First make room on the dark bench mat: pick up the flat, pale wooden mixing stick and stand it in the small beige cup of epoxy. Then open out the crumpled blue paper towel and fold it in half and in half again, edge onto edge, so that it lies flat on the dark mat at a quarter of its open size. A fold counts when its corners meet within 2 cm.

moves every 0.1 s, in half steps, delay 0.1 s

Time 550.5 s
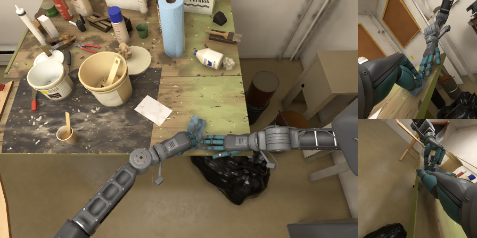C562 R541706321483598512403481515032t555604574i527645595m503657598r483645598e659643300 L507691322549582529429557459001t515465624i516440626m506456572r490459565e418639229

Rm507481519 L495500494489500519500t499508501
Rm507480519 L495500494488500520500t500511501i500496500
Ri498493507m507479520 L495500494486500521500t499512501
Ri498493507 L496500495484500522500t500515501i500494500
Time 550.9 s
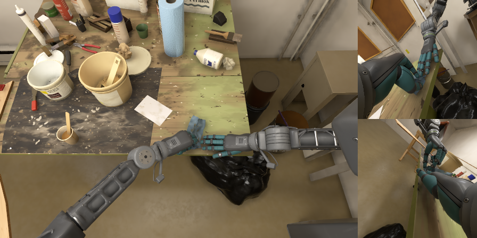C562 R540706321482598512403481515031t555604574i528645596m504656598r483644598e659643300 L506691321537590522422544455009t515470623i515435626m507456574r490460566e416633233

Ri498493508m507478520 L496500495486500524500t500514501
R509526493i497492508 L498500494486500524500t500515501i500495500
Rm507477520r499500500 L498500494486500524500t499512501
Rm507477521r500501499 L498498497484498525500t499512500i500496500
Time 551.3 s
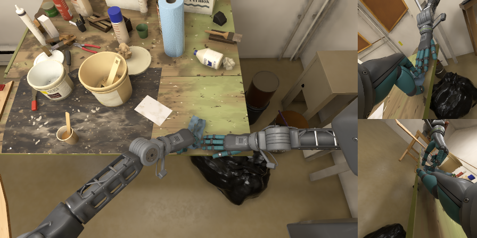C562 R540706321482598512403480515031t555604574i527644596m504656599r483644599e659643300 L505691320524596515417528452021t515480624i515430626m507456574r490460566e416631237

Rm508476521 L500498497484498525500
Ri497493508 L503496498484500525500t500501500i500495500e508504537
L502496496484500525500t501495500
Ri498493507m508475521 L500496497487500523500t501493500
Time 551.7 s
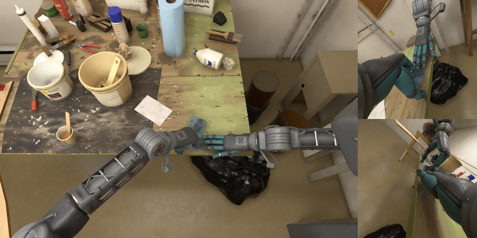C562 R540705321482598512403480515030t555604574i527643597m504655600r483644598e659643300 L503691320505600503414505450034t515490624i515424626m506456574r490460566e418632245

Ri498493507 L500504497489500519500t500495500
L500512497491500515500
Rm507474521 L500518497493500511500
L498516497
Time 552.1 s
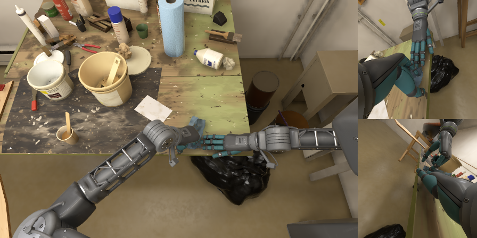C562 R540705321482598512403480515030t555604574i527643597m504655600r483644598e660643300 L502691320493600497414492450029t515484624i515423626m506456574r490460566e420634249

Rm507474521 L492510496
Ri498494506m507474521 L485510494498500501500
L482510494
Rm507473521 L481508495i499503500
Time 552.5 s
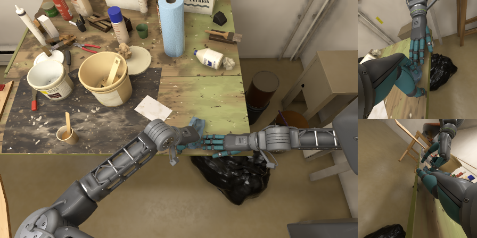C562 R540705321482598512403480515029t555604574i527643598m504654601r483644598e659643300 L501692320492600496414491450030t515484624i516421626m506456574r490460566e420634249

Ri498495505 L481504495
L484496495i499507499
Rm507473522 L488486494498500501500i499508499
Rm507472522 L487474500500506497500i499506499
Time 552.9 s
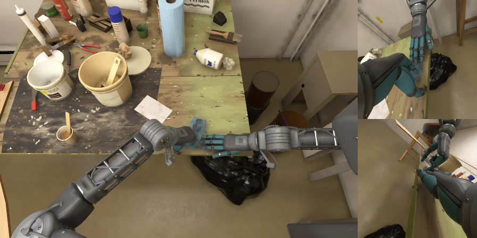C562 R540705321482598512403480515029t555604574i527642598m505654601r483644598e659643300 L498692319491599495414490450030t515484624i515421625m506456574r490460566e419633247

Ri498496505 L479468506503516490500i500500501
L467466513505524484500i501498501
Ri498496505 L461466515507528479500
Ri498496504 L458468518508530478500
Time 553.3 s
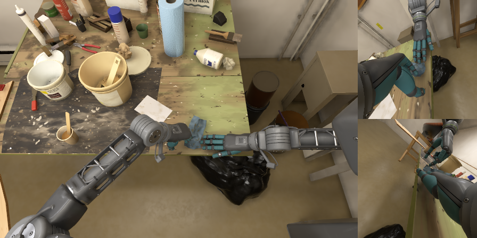C562 R540705321482598512403480515029t555604574i527643598m505654601r483644598e660643300 L494686321496600497409496458028t515484624i515424626m506456574r490460566e417630245

Ri498495505m506471523 L459468516508532478500
L463470514507530479500
Ri499496504 L469474512505524484500
L479482509503516488500
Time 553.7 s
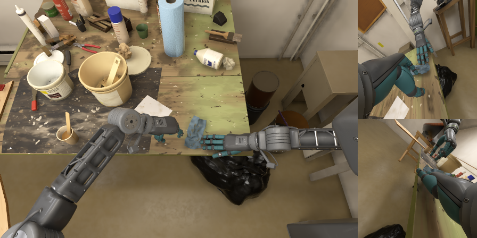C562 R540705321482598512403480515029t555604574i526643598m505654601r483644598e660643300 L486678326513599503403513480028t515484624i515423626m506456574r490460566e416628243

Ri499497503
hold
L502502496500502500500
Ri499497503
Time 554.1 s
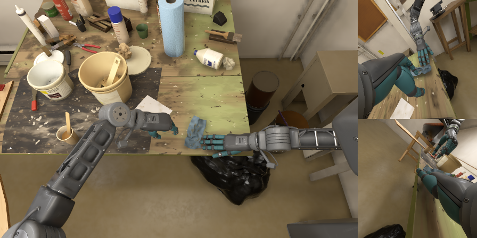C562 R540705321482598513403480515029t555604574i526643597m505654601r483644598e660643300 L484676327517598503403517485028t515484624i515423626m506456574r490460566e417628243

L502502499500500500500
Rm505471523 Lt500499500i500501500
R508520494 L508502504499502493500
R504512495 L514500515502506486500i500502500
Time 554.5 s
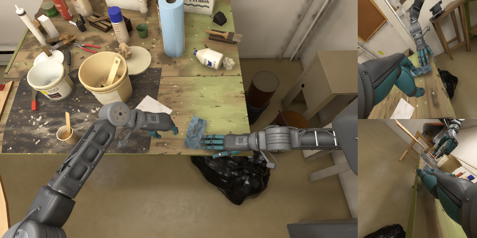C562 R540705321482598513403480515029t555604574i526643597m505654601r483644598e660643300 L484676327517598503403517486028t515484624i515423626m506456574r490460566e417628244

R498502494m505471523 L521500524501508479500t500494499i500506499
R494494495 L523500530502510473500t500497500i500502500
R492486496i500501499 L525500532502510470500t500494499i500506499
R492482496i501503497m504478515 L526500533502510470500t500499500i499500500
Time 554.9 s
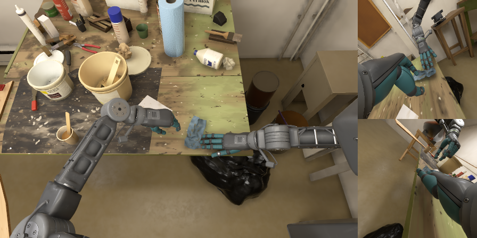C562 R539703321484598512403482515025t555604574i526640600m506648608r483644598e658642301 L488676331530595502405530491022t515480624i515428625m506456574r490460566e419633248

R496478495 L527500532501510472500t500497500i500504500
R502474496498502491500i501502498m502487508 L526502533501510472500t500502500i500499500
R498474497499506493500m500493504 L524500534502510470500t500497500i500504499m500500499r500500499e532530541
R488476497499508496500m499501500 L523502533502510473500t500501500i500498500m500500501r500500501
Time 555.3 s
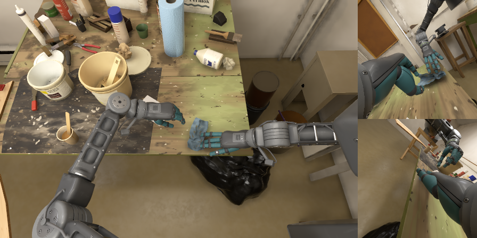C562 R538698320488599511402486516018t555604574i527643597m509631620r483644598e656640303 L493675338549587500413549498019t515477624i515430625m506456574r490460566e425641256

R480488498499508498500m497516490 L516500523501506482500m500500501
R482500499499508498500m496519486e481504508 L510500513500504490500r500500501
R489516499m497515487
R492522499m498508492 L500500500502500499500
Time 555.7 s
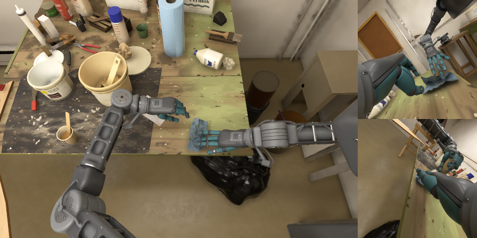C562 R535695320490599511403488522024t556604574i527643597m506642613r483644598e653640305 L497675343561579498421561502020t515478624i515428625m507456575r490460566e430645262

R497528500m499507493
R499528498
R506530498
R510532497
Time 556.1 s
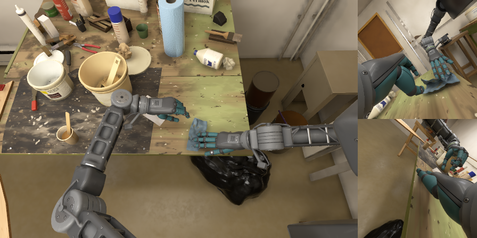C562 R534700320491599511403489522029t555604574i527644597m504653603r483644598e652643305 L497675343561579499421561503021t515478624i515428625m507456575r490460566e431645262

R516532498
R518534496
R518534496m501497503 L502502499
R516534495i500497504m501495506
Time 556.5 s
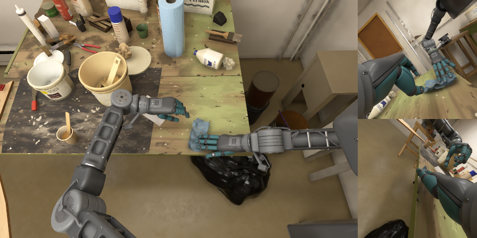C562 R536705320489599511403487522033t555604574i527646593m504658597r483645597e654645302 L497675343561579499421561503021t515478624i515428625m507456575r490460566e431645262

Ri500494507m501492509
R512524496i500494508m501490512r500497504
Ri500493509m501488514r500496505
Ri500493509m501488515r500495506
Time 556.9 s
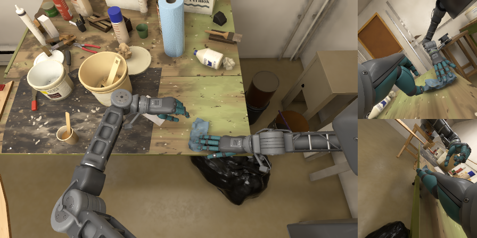C562 R537706319486598512404483522035t555604574i527649590m504660593r482648594e655646300 L497675343561579499421561503021t515478624i515428625m507456575r490460566e431645262

Ri500491510m501486516
Ri500490511m502485517r500494506
Ri500491510m502484518r500494506
Ri500490511m502483518r501495506
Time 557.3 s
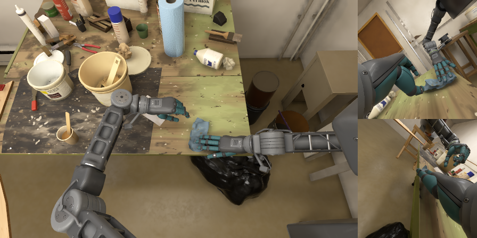C562 R536706320485598513404482521033t555604574i527647592m504658596r482646596e656646300 L497675343561579499421561503021t515478624i515428625m507456575r490460566e431645262

Ri500490511m502482518
Ri500490512m502481519 Lt500501500i500499500
Ri500491510m502481519 L504502495501500507500
Ri500490511m502481519 L505502491499502516500t500503500i500498500
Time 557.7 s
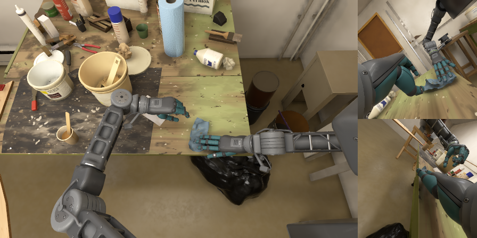C562 R536706320484598513404481521032t555604574i527645595m504656598r482644598e656646300 L497675343561579499421561503021t515479624i515428625m507456575r490460566e431645262

Rm502480519 L506502488500502526500i500498500
Ri500490511m502480519 L509504485500502533500t500503500i500497500
Ri500490510m502479519r500498502 L509506483501502537500
Rm501479520 L509504483502502539500t500503500i500497500
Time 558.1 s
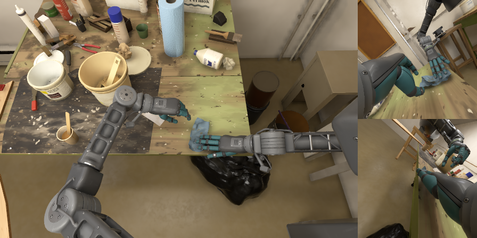C562 R536705320483598513404481521031t555604574i527644596m504656599r482643599e656646300 L497676340542591499409542504026t515482624i515424625m507456575r490460566e428641262

Rm502478520 L508504481501502537500
Ri500490510r500499501 L510506480501502537500
Ri500490510m502478520 L515514483501502537500
Rm502477520r500499500 L521520488501502537500
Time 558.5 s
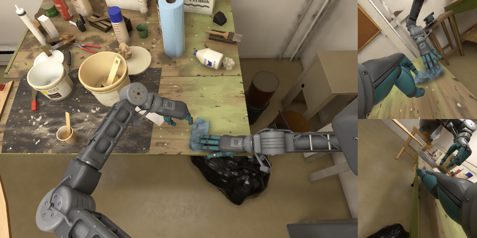C562 R536705320483598513404481521030t555604574i527644596m504655600r482643599e656646300 L497677338520598500402520506029t515484624i515423625m507456575r490460566e427637262

Rr501500500 L528528491501500537500
Rm502476520 L529534492501500537500
Ri500490510r500501500 L523536494502500529500e514494527
Rm501476521r500500499 L518534496501500517500
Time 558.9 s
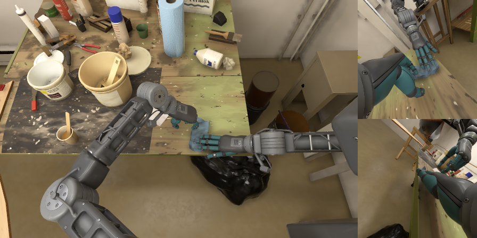C562 R536705320483598513404480521030t555604574i527644597m504655600r483644599e656646300 L501683336494600501400494507029t515484624i515423625m507456575r490460566e429635267

Ri499490510m501476521r500501499 L509532498501500507500
Rm501475521 L508530497
Rm502475521 L504530499
L504526502
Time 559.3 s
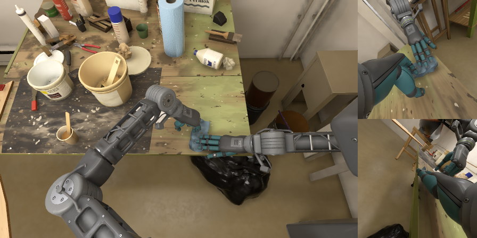C562 R536705320483598513404480521030t555604574i527643597m504655601r483645597e656646300 L502689336489599501401489507029t515484624i515423625m507456575r490460566e431636270

Rm502474521 L505522506
L509516511
L509510515
L509508518
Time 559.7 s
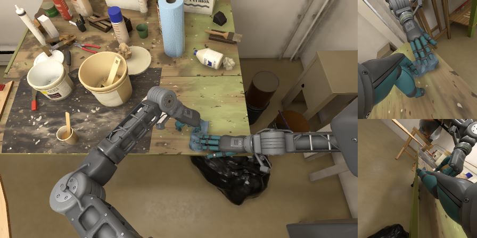C562 R536705320483598513404480521029t555604574i526643598m504654601r483645598e656646300 L503692338490599501401490507028t515484624i516424625m507456575r490460566e432638270

Rm503474521 L508508519i498498501
Ri500491508 L508508519i497497501
L508508519
L506508521i496496500
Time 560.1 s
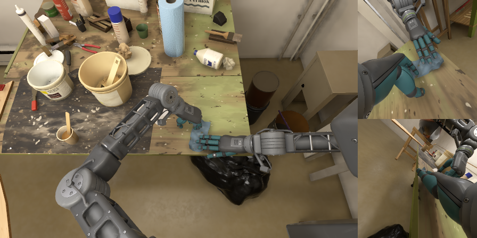C562 R536705320483598513404480521029t555604574i526642598m503654601r483645598e656646300 L504692341490600500401490507028t515484624i517425625m507456575r490460566e435638273

Ri501491509 L507508522i496495500
Ri502492508 L507508525i496494500
Rm504474521 L509508518
L509508518i497494500
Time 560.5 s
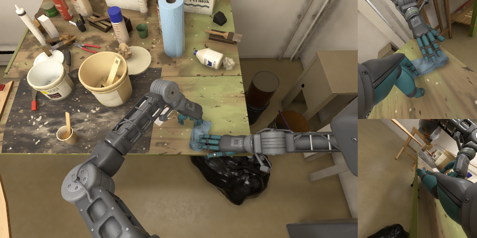C562 R536705320483598513404480522029t555604574i526642598m503654601r483645598e656646300 L505692346490600501401490507028t515484624i515425625m507456575r490460566e438639277

Rm504473521 L508508517i497493500
L505508514
Rm504473522 L505508509
Li497493501
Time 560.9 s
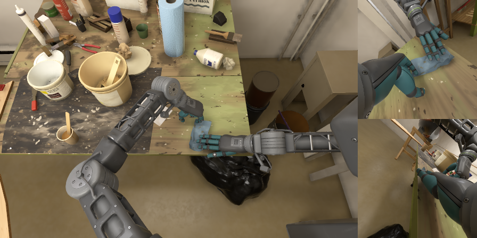C562 R536705320483598513404480522029t555604574i526642598m504653602r483645598e656646300 L506692348490600501401490507028t515484624i515425625m507456575r490460566e440639279

Li497492501
hold
Rm504473521 L503508498
R514528492 Li498493500
R509520493i501493508
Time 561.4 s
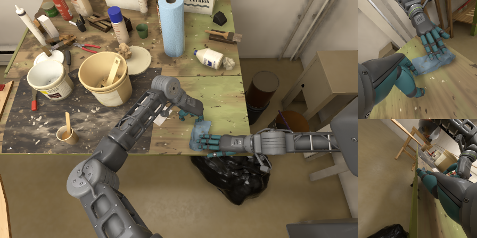C562 R536705320483598513404480522028t555604574i527642598m504653602r483645598e656647300 L506692349490600501401490507029t515484624i514423626m507456575r490460566e440639279

R505512494 Li499493500
R499500496i501495506
R495492496i501494506
R493484498i501497502m504479516e474478525
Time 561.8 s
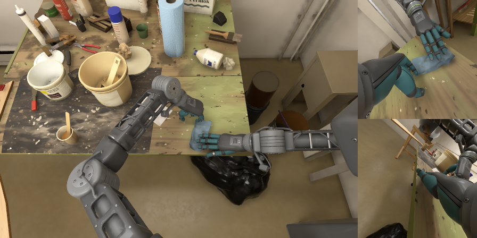C562 R535702320486598512404483522022t555604574i527637605m504646609r483645598e654645302 L506692349490600501401490507029t515484624i514422626m507456575r490460566e440639279

R498480497i500503497m504483512 Li499494500
R503474498i499507492m504488509
R509468498498502494500
R521462507499506496500i499504495m502499501
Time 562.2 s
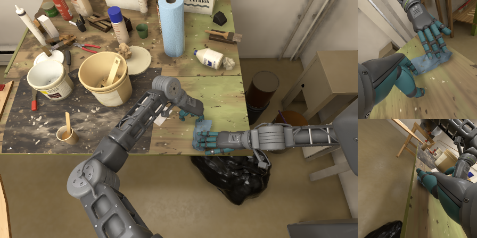C562 R535697320489599511404487523017t556604574i527640600m507633620r483645598e653642304 L506692349490600501401490507030t515484624i514422625m507456575r490460566e440639279

R528464516500508497500m500506496 Li500495500
R532472528499512498500m497515488
R530482535499512498500m496516487
R526494543499514498500m497512489
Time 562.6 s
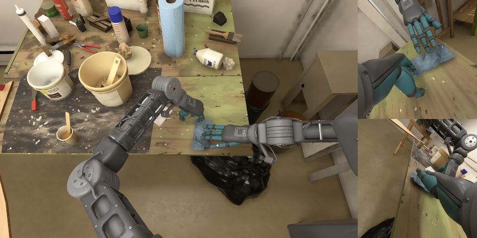C562 R540691324491599512405488529024t556604574i527643597m506642613r483645598e656639304 L506692349490600501401490507030t515484624i514422625m507456575r490460566e440639279

R520506542500510500500m499508492 Li500496501
R514520527500508500500
R506528511m500503497
R501534502 Li500496500
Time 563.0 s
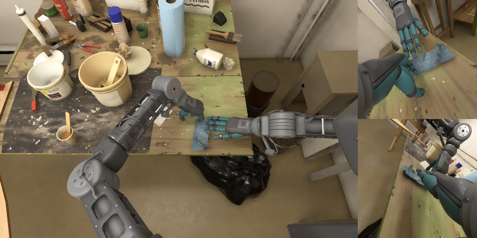C562 R543692331492599512407488536029t555604574i527643597m505653603r483645598e659638303 L507692349490600501401490507029t515484624i515422626m507456575r490460566e440639279

R499534498
R500536497
R502534496e498510497
R508534497e504508495
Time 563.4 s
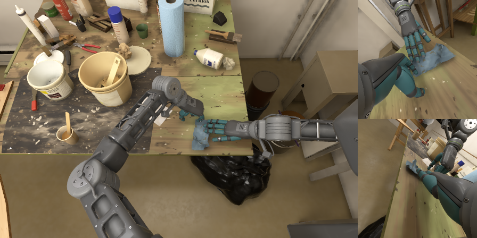C562 R543699331492599512407489536029t555604574i527643597m505654602r483645598e658641302 L507692349490600501401490506030t515484624i515422625m507456575r490460566e440639279

R512534496e507508492
R518536494
R517536492r500499500
R518538491m500496504r500498502 Li500497501
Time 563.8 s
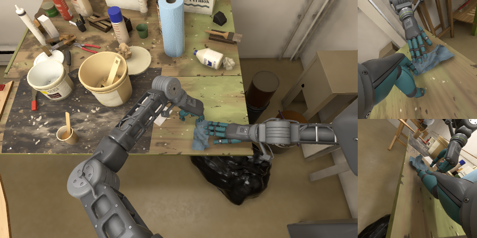C562 R545704331491599513407486535032t555604574i526646594m504657597r482648594e659642300 L506692349490600501401490507030t515484624i515421625m507456575r490460566e440639279

R518536491i501496505r500496504
Ri501494508m500492510r500495507 Li500499501
Ri502492511m501490513r500493508 Li501500500
R514524492i502490513m501488514r500492509 Li500501500
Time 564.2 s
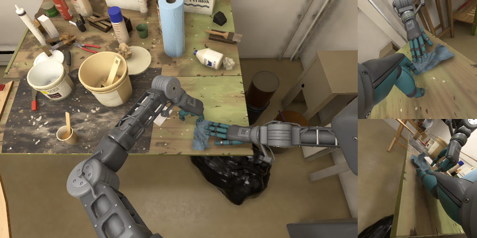C562 R545707331488598514408483535036t555604574i526649589m504660593r482649592e661644298 L506692349490600501401490507031t515484624i515420626m507456575r490460566e440639279

Rm501486516r500492509 Li500502500
Ri502490512m501485516r500492509
Ri502489512m501485517 Li500503500
Ri502488513m501484517r501492509 Li500504499
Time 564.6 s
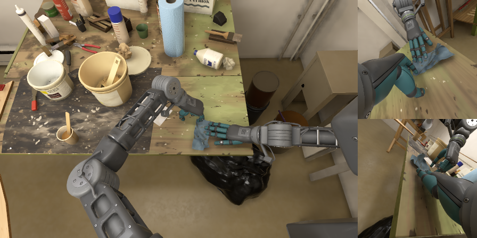C562 R545706331486598515408482534033t555604574i526647592m504658596r482646596e661644298 L507692349490600501401490507031t515484624i515419626m507456575r490460566e440639279

Ri502486514m501483518 L501504494
Ri502486514m501482518r501492508 L500496497i500505499
Ri502486514m501482518 L499484496i500505500
Ri502486514m501482518 L501470494
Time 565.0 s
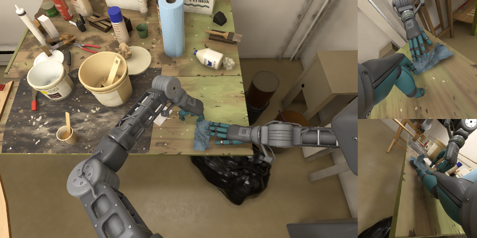C562 R545705331485598515408481534031t555604574i526645594m504656599r482644598e661644298 L506691349490599501401490507029t515484624i515423625m507456575r490460566e440639279

L499458486i500499500
Ri502486513m501482517r500495505 L497450477i500499500
Rr500496505 L495448468
Ri502486513m501481517r500496504 L499450460e474476482
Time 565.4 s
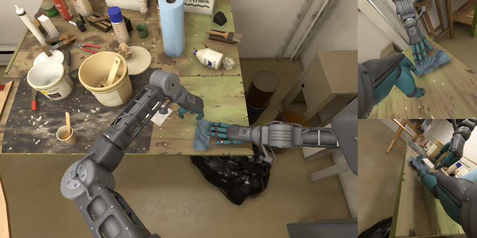C562 R545705331485598516408480534030t555604574i526644596m504655600r483643599e662644297 L505683347489599502401489506029t515484624i515423625m507456575r490460566e438636278

Rm501481517r500497503 L506462449
Ri503487513 L514478441
Rr500498502 L523496429
Rm500481517r500499501 L526502426
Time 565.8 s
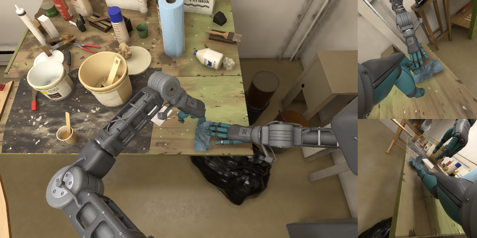C562 R545705331484598516408480534029t555604574i527643597m505654601r483642600e662644297 L506676337489599502401489507029t515484624i515423625m507456575r490460566e432633273

Rr500500501 L522510434
Rr499500500 L515516448
Rm500481518 L506526465
Rm500480518r499500499 L496534482
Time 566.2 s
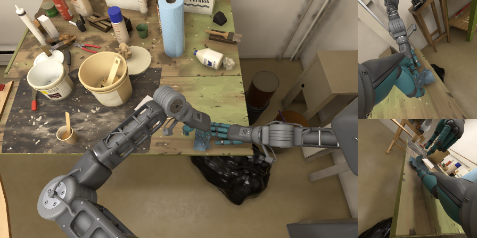C562 R545705331484598515408480534030t555604574i527644597m505654601r483643600e662644297 L510678326489599501401489507029t515484624i515423625m507456575r490460566e428633268

Rr500501499 L493538491
L489536493
Ri502486513r500501499 L489532493
Rm500479518r500501499 L489530496
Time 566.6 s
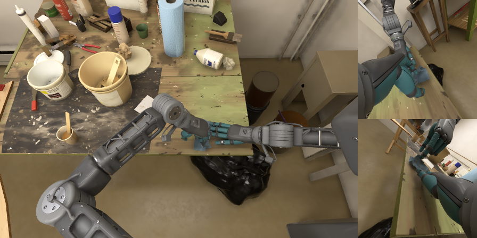C562 R545705331484598515408480534030t555604574i527644596m505654601r482644599e662644297 L508684324489599501401489507029t515484624i515423625m507456575r490460566e427635265

L491528495
Rm500479518 L491526495e496498495
Rm500479518 L492524496
L493522498
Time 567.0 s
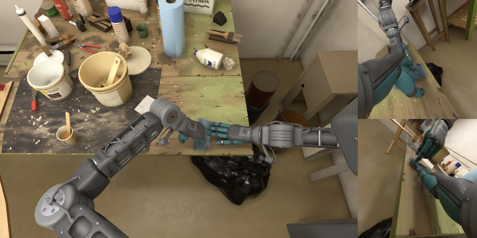C562 R545705331484597516408479534029t555604574i527643597m505654601r482645598e662644297 L505690324489599501401489507029t515484624i515423625m507456575r490460566e427636263

L496520495
L498514497
Rm500478519 L498510497
hold
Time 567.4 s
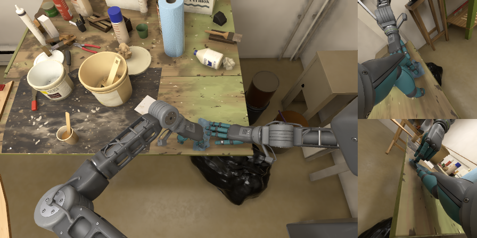C562 R545705331484597516408480534029t555604574i527643597m505654601r482645598e662644297 L504692324490599501401490507030t515484624i515422625m507456575r490460566e426636262

hold
hold
R509526493i503486512
R506518495
R502506496
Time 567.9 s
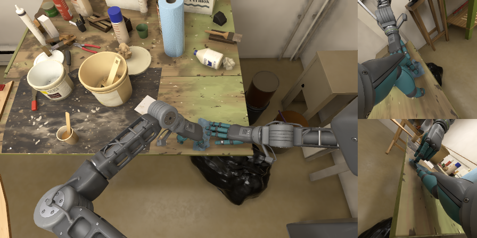C562 R545705331484598515408480534029t555604574i527643598m505653602r482645598e662644297 L504692324490600501401490507030t515484624i515422625m507456575r490460566e426636262

R499498498i502489509
R494490499i502492507m499482515
R494484499i501494504m498485512
R502478499i501498502m498489508
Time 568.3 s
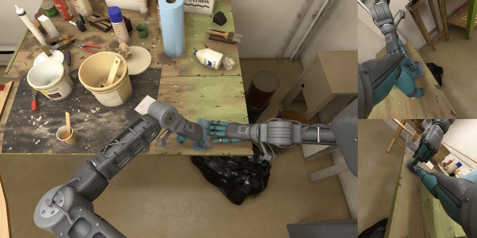C562 R544702331488598514408483535021t555604574i528634605m505646610r482645598e660643300 L504692324491600501401490507030t515484624i515422625m507456575r490460566e426636262

R510470497497496492500i500502499 Li500501501
R520468490499490496500i498508493m498500500 L500508497
R525472480500482497500i498509492m500509492
R528482471499474498500i499508493m501514488
